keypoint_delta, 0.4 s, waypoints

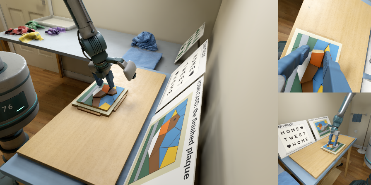R -95 480 722, 21 93 32, 94 -10 -32, 45. Camera 554, 5 58 81, 100 -9 0

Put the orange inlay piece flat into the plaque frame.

R500506502
